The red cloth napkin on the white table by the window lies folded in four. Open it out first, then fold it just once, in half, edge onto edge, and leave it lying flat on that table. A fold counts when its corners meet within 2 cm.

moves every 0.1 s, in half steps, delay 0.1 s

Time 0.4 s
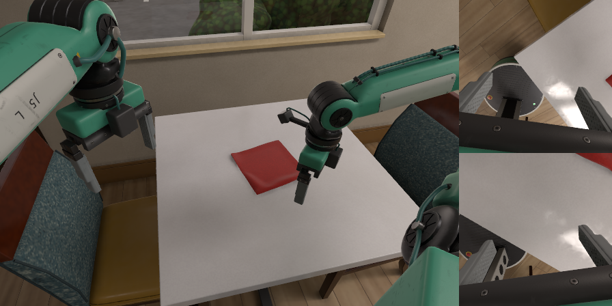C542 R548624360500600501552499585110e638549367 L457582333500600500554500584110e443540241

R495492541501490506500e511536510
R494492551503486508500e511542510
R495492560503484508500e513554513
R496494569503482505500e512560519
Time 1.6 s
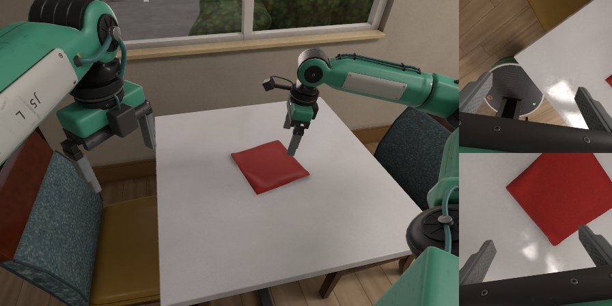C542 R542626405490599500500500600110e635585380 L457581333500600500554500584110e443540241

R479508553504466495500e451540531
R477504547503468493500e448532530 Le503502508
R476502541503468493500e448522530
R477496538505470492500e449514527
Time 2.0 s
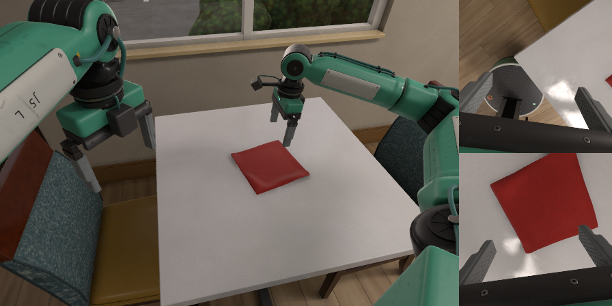C542 R537627416494600499475500597110e625592386 L457582333500600500554500584110e443540241

R481496530503476493500e456508520
R483494522504480495500e466502517
R489494516504484495500
R492494510502490496500
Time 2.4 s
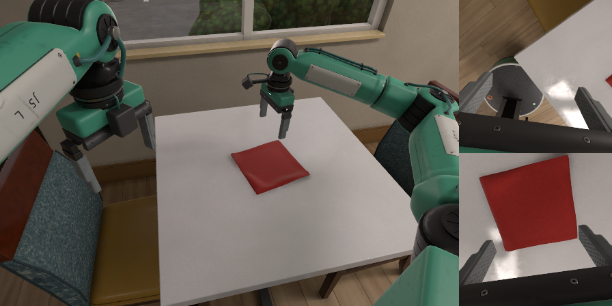C542 R533627422499600500460499592110e618592389 L457582333500600500554500584110e443540241

hold
R500498500500498500500
hold
R501496497
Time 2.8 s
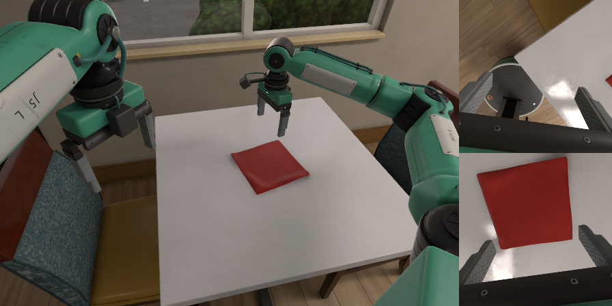C542 R533627423500600500458500591110e617593389 L457581333500600500554500584110e443540241

hold
hold
hold
R501496494
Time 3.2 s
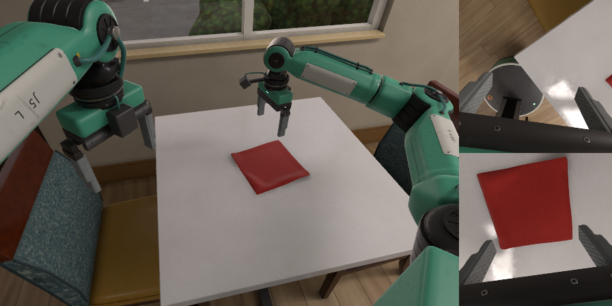C542 R533626423500600500458500591110e617593389 L457581333500600500554500584110e443540241

hold
hold
R501498497500500500471 L497498492
R498512504 L487498475
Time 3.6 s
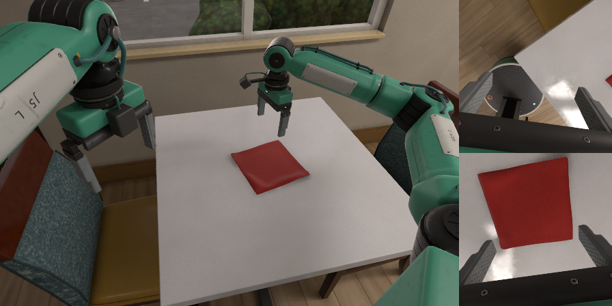C542 R533626422500600500458500591109e617593389 L456581333500600500554500584110e443540241

R494528509502500499460 L474498455
R493540511502500499460 L462498434
R492542514501500502460 L454498422
R493536511501500502474 L454498422
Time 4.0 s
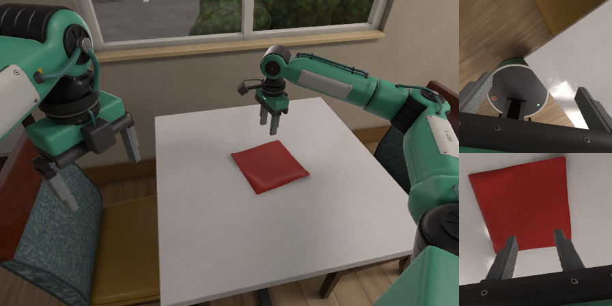C542 R531635425500600500458500591028e616594390 L449582320500600500554500584110e435540228

R495526508 L459498431e474500439
R499514503 L468498445
L476498458
L488500477
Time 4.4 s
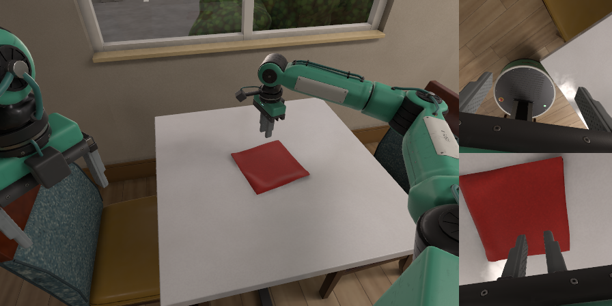C542 R531639427500600501458499591022e615595390 L441581309500600501554500584110e430540216

L496498490
hold
R502496499
hold
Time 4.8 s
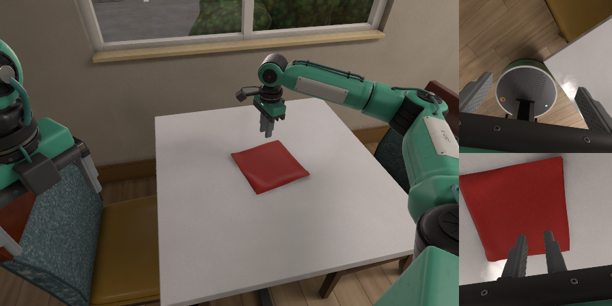C542 R531639427500600501457499591022e615595390 L440581308500600500554500584110e430540216

hold
L501498494
R501498497
hold
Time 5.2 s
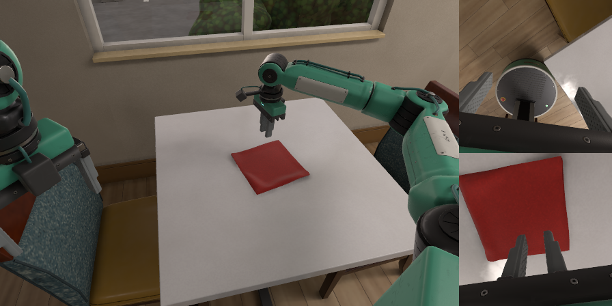C542 R531639427500600501458499591022e615595390 L441581307500600500554500584110e430540215

hold
R497516514
R495536529500498500500
R490552541500496500500 L501498497
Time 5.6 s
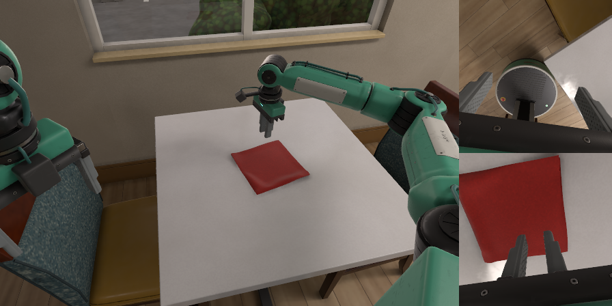C542 R530642430500600501457499590022e613596390 L441581307500600500554500584110e430540215

R489560547500496500500
R490564541
R494564532502498499500
R497556518
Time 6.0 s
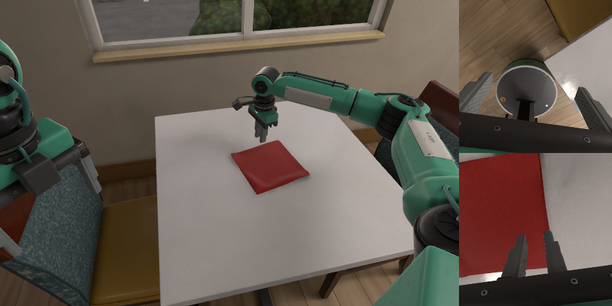C542 R528657440500600500455500589022e607600392 L441581307500600500554500584110e430540215

R500546507
R500534500
R501524497
R501510497
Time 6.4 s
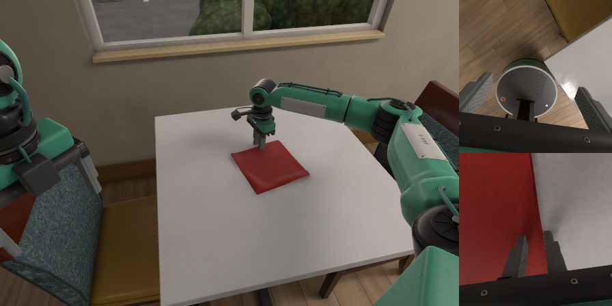C542 R528665441500600501455500589022e606603392 L441581307500600500554500584110e430540215

R501502497
hold
hold
R501502497
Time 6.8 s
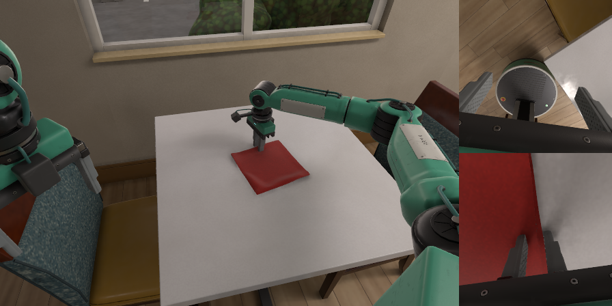C542 R528666441500600501455499589022e606603392 L441581307500600500554500584110e430540215

R501506497
Re496498500
hold
hold
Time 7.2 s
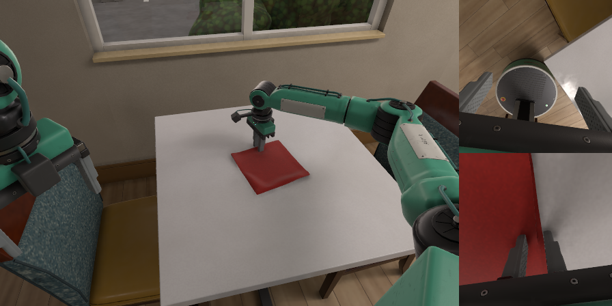C542 R528666441500600501455499589022e606602392 L441581307500600500554500584110e430540215

hold
R501504497500498500493
R501504494500498500490
R501502494501500502494
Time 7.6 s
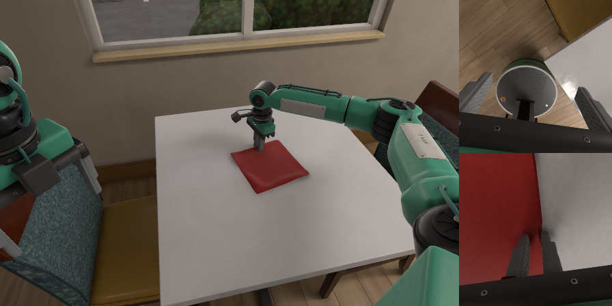C542 R528666441500600500454500589013e606602392 L441581307500600500554500584110e430540215

R504504495501500502494
R503504493500500500500
hold
R501504494
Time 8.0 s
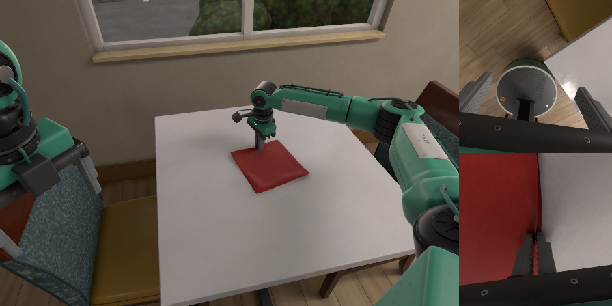C542 R528666440500600501454499589006e607602392 L441581307500600500554500584110e430540215

R503504493
R503504493500500500490
R501502494
R498498501
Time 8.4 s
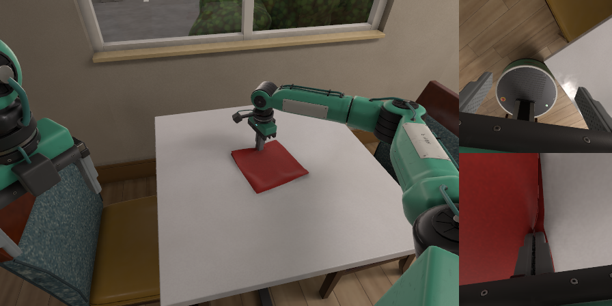C542 R529666440500600501454499589002e608602392 L441581307500600500554500584110e430540215

R495492508
R489490516
R484488524
R483490529
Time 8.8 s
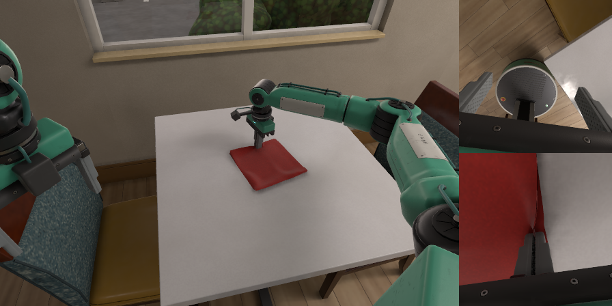C542 R526664443500600500454500589002e604603392 L441581307500600500554500584110e430540215

R484494531
R486498527
R488496519
R498488501
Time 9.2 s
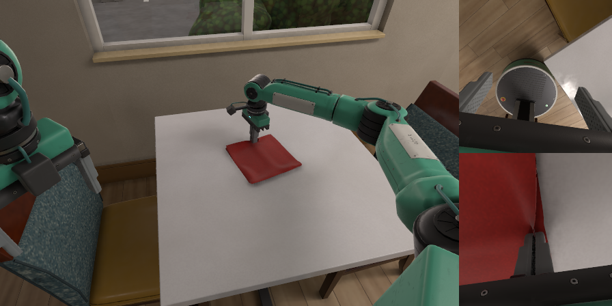C542 R523664450500600500454499589002e597604394 L441581307500600500554500584110e430540215

R508480486
R510466482
R506460487
R501472494
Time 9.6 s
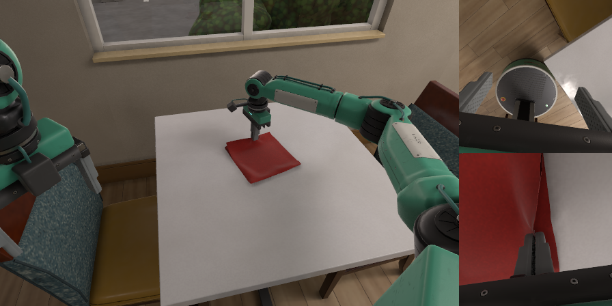C542 R525658447500600501454499589002e601602393 L441581307500600500554500584110e430540215

R501488497
hold
hold
hold
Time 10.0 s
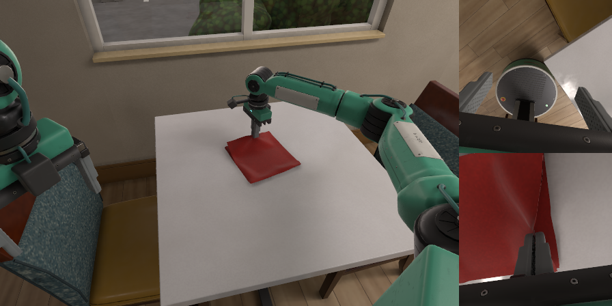C542 R525657447500600501454499589002e601602393 L441581307500600500554500584110e430540215

hold
R506472487507500503500
R512444474512500504500
R521420459
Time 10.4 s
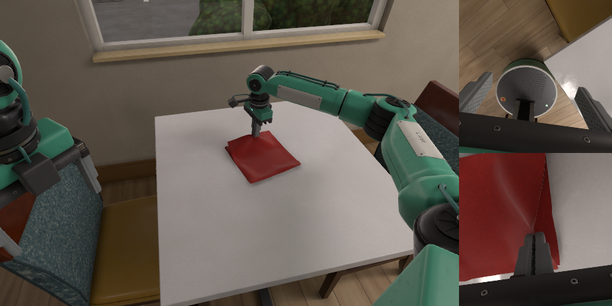C542 R526651445498600506454494589002e606600392 L440581308500600500554500584110e430540215

R529412444
R537412430493500497500
R544416416488500496500
R549430404
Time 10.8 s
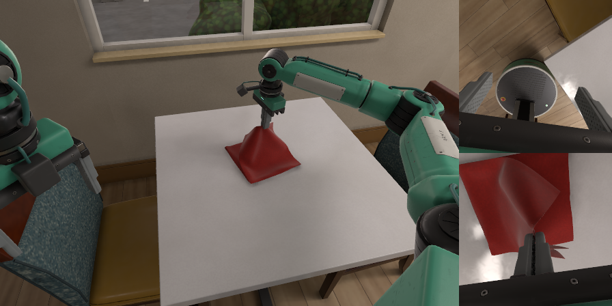C542 R533633430499600503454497589002e616594389 L440581307500600500554500584110e430540215

R553448396493500497500
R559468390
R558490389
R556516390e576478455
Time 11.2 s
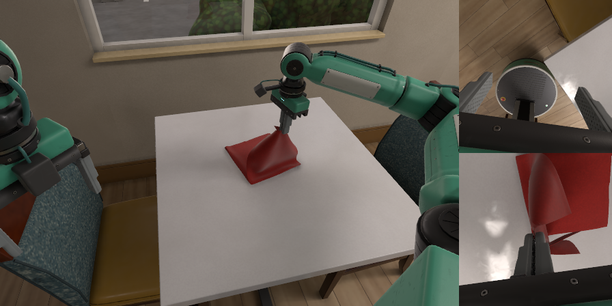C542 R545626407500600501454499589002e633588382 L441581307500600500554500584110e430540215

R557538394e572484453
R552556402
R547570409500500500500
R544584416
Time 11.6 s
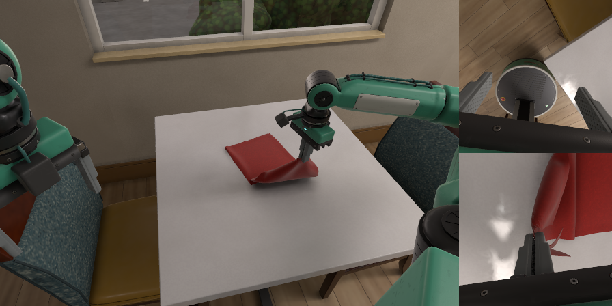C542 R556638386500600501454499589002e647583371 L441581307500600500554500584110e430540215

R540590424
R534584437497500499500
R528574450e510492489
R521560461497500499500e501500497
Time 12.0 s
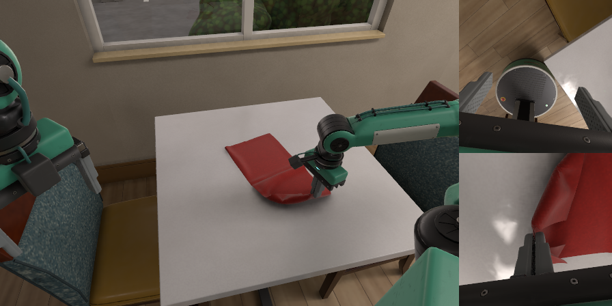C542 R563657372500600500455500589002e652579365 L441581307500600500554500584110e430541215

R515544472497498499518
R510524482
R504508488500500500528
R504496491
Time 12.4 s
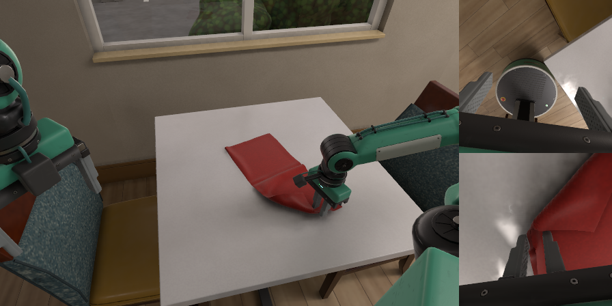C542 R565664368500600498454502589036e652578365 L441581307500600500554500584110e430541215

R504486491
R505462492
R501444497500502500497
R492444514500512500500
